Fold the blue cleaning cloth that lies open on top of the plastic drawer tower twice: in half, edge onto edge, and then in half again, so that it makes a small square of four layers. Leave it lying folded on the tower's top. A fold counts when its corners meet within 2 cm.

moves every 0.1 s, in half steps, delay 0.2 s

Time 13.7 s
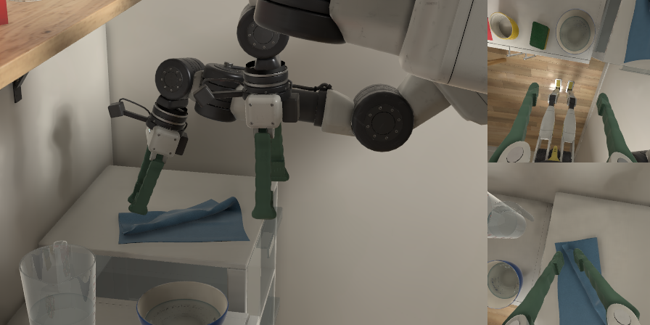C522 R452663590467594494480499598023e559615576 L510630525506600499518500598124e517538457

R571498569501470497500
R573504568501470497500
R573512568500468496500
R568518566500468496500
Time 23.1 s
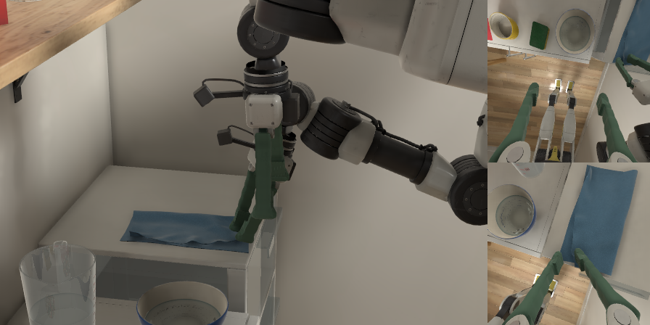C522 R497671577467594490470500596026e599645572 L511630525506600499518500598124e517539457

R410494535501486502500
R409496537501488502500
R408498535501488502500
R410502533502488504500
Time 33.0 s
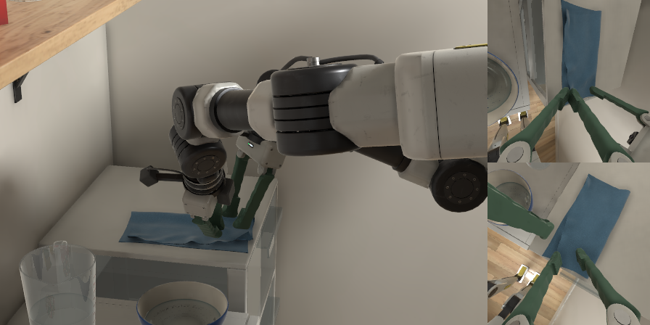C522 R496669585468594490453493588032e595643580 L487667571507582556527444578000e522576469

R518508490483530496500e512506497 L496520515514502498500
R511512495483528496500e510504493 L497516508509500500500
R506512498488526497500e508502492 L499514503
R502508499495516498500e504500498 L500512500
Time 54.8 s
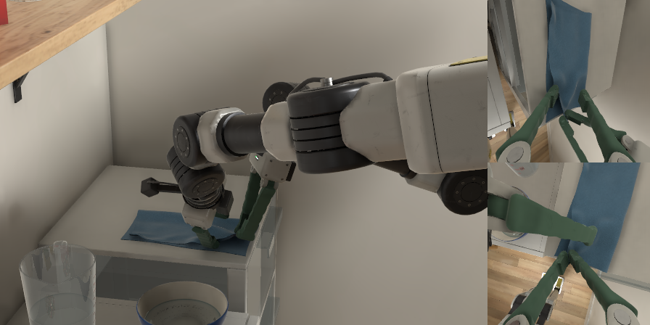C522 R500671576469594487479506598001e597644580 L487671581509574566528434570044e527583476

R499484503
R498496501
hold
hold
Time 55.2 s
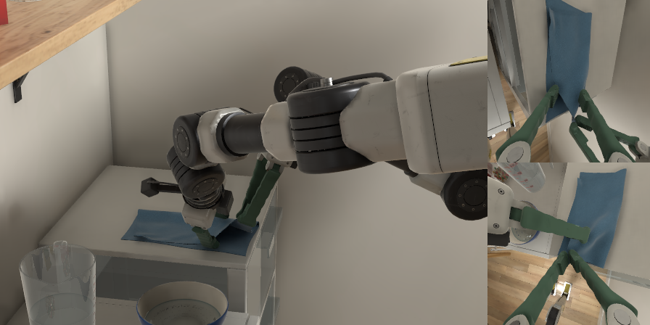C522 R500665577463591480482514597001e598645576 L487671581509574566528434570044e527583476

R500500500
hold
hold
hold
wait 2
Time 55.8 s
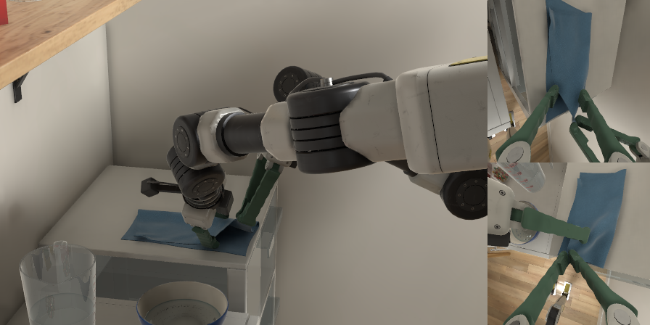C522 R500665577463591481482513597001e598645576 L487671581509574566528434570044e527583476

R500500500498500501500
hold
hold
hold
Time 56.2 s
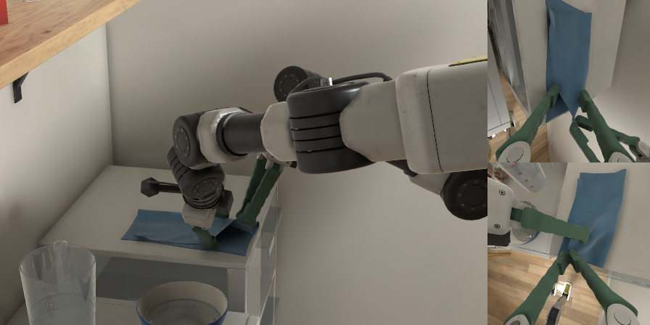C522 R500665577463591480482514597001e598645576 L487671581509574566528434570044e527583476

hold
hold
hold
hold
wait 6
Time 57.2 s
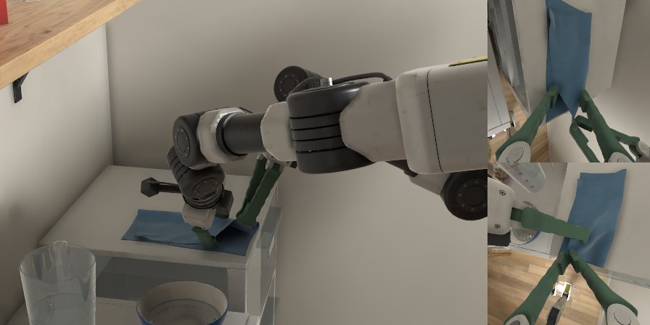C522 R500665577463591480482514597001e598645575 L487671581509574566528434570044e527583476

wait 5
R499498503 L500500496
R499494503501500502500 L501496493
R499492503502500504500 L503494486502508499500
R501492502 L509496481504518500500
R501492502499500503500 L509498481505520502500
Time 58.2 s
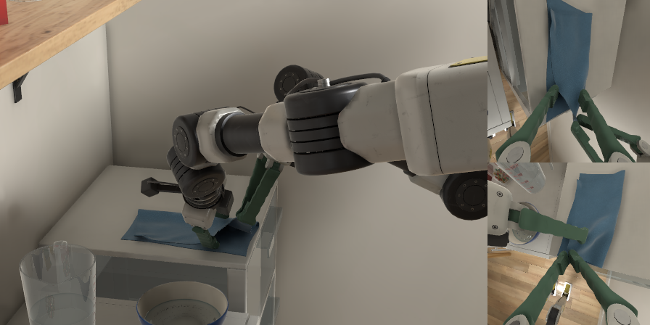C522 R500665578462590480482514597001e598645576 L487670580509574566528434570044e526583474

R500496500500500504500 L508500488503518503500
L504500494503510501500
R500500500 L504500498502504499500
hold
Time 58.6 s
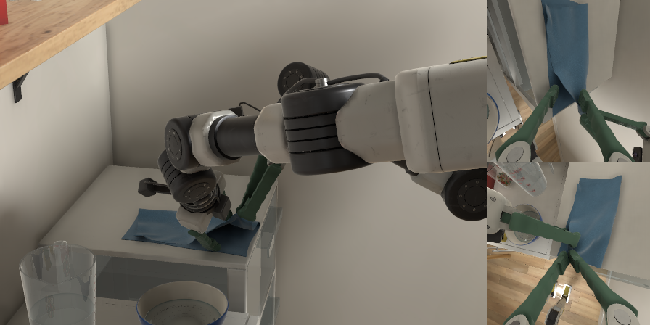C522 R500663578460590480482513597001e599645575 L489670577517573567538433564044e525582473

hold
hold
L500500500
R500500500
hold
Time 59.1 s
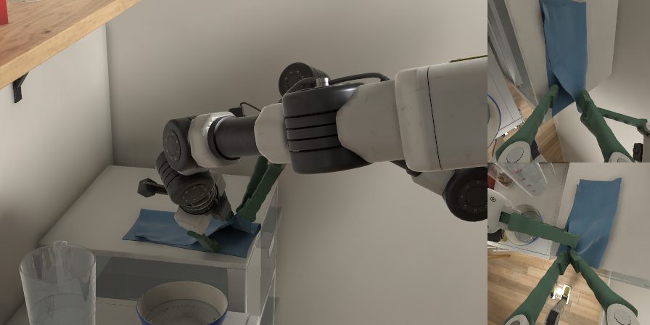C522 R500663578460589481482513597001e599645575 L489670576518572567539432562044e525582473

hold
hold
hold
hold
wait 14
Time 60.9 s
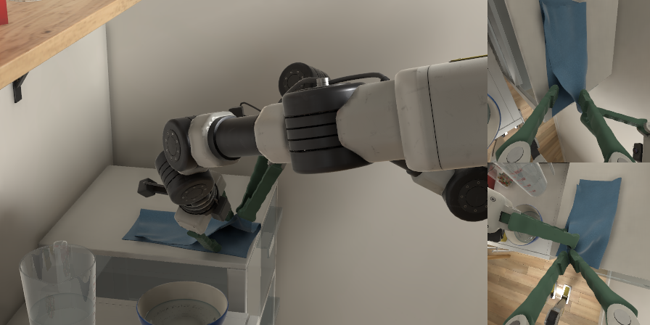C522 R500663578460589481482513597001e599645575 L489670576518572567539432562044e525582474

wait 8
L493494505504490498506e490498476
L487488510506482499520e482504460
L489486514508482499500e490510467
L495490519507484497500
L498496516504490498500
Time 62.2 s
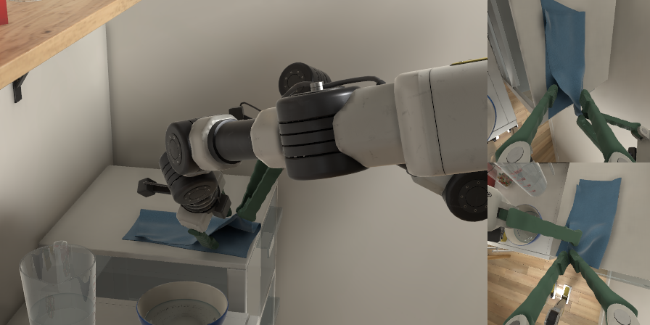C522 R500663578460589481482513597001e599645575 L488668578513570570533430564054e524583469

L502510506
L501510502
L499508498
L499504498
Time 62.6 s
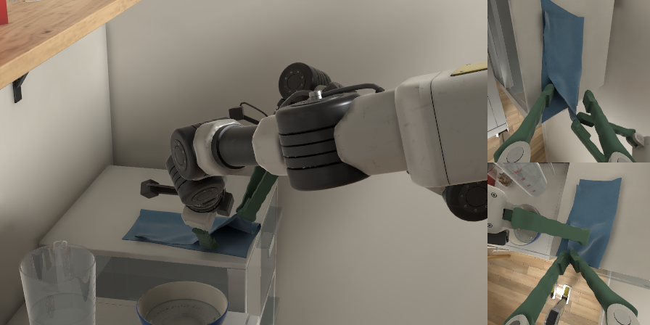C522 R500663578460589481482513597001e599645575 L487668580509568572529429564064e524585468

R501502497
R500504489500500496500 L498504501
R497508477499500492500 L499504503
R494512476 L500504504
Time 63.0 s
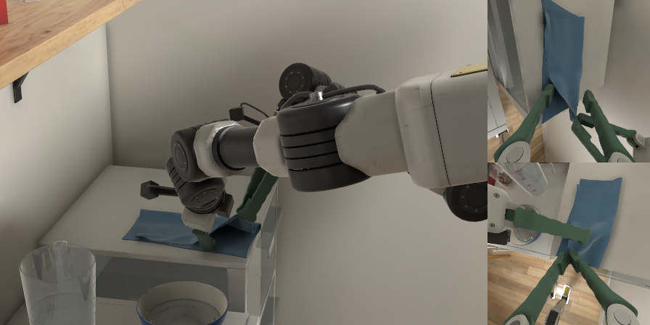C522 R501663577460590481482513597001e600645575 L487668580509568573529428564064e524585468

R494516476 L502504506
R497522477 L502504506
R498526479 L502504506
R497526484 L502504506
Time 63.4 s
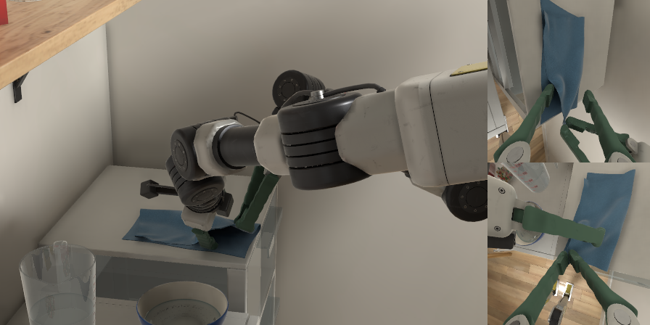C522 R499666572463591480482514597001e599645574 L487668581509568572529429564064e524585469

R496526486 L502504504
R496522491
R498514494 L501504502
R499508498
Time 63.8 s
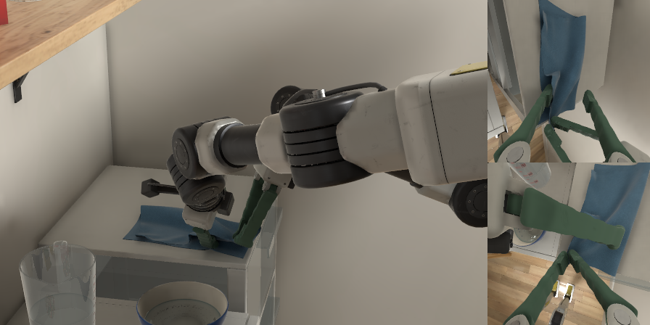C522 R499672568463591480482514597001e600645569 L487668582509568572529429564064e525585470

hold
hold
hold
hold
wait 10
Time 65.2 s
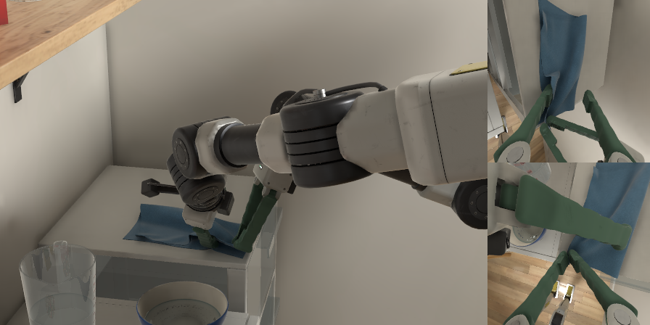C522 R499674568463591480482514597001e601645567 L487668582509568572529429564064e525585471

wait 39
R498506501
R497512499 L502502499
L502496499
L500490496
L496488486
L493492475
